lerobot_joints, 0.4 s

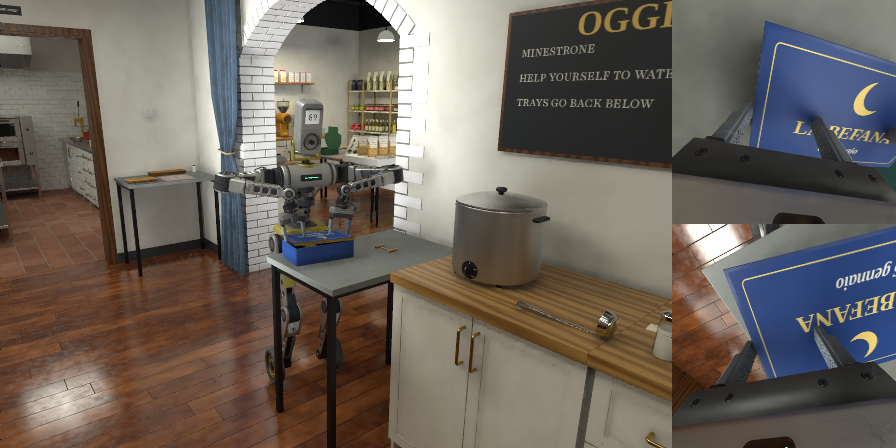R joints 101 59 -109 135 -94 72 75, 318 -176 114, 5 11 -99, -2 99 11, 81. L joints 95 34 -103 129 83 -70 97, 315 54 108, 6 -16 -99, 1 -99 16, 82. Torso joints 446. Base. Camera 2332 -956 743, -87 43 -25, 44 90 0
{"right_j1.pos": 100.9, "right_j2.pos": 59.3, "right_j3.pos": -108.8, "right_j4.pos": 135.5, "right_j5.pos": -94.2, "right_j6.pos": 72.3, "right_j7.pos": 74.7, "right_grip.pos": 73, "left_j1.pos": 95.5, "left_j2.pos": 33.7, "left_j3.pos": -103.5, "left_j4.pos": 128.9, "left_j5.pos": 82.7, "left_j6.pos": -70.0, "left_j7.pos": 96.9, "left_grip.pos": 74, "t1.pos": 445.6, "forward.pos": 0.0, "left.pos": 0.0, "turn_left.pos": 0.0}

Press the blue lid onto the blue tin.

{"right_j1.pos": 99.6, "right_j2.pos": 59.0, "right_j3.pos": -108.6, "right_j4.pos": 132.8, "right_j5.pos": -93.0, "right_j6.pos": 70.6, "right_j7.pos": 72.1, "right_grip.pos": 72, "left_j1.pos": 95.1, "left_j2.pos": 33.2, "left_j3.pos": -103.0, "left_j4.pos": 126.3, "left_j5.pos": 84.3, "left_j6.pos": -69.8, "left_j7.pos": 94.6, "left_grip.pos": 73, "t1.pos": 445.7, "forward.pos": 0.1, "left.pos": 0.1, "turn_left.pos": 0.0}
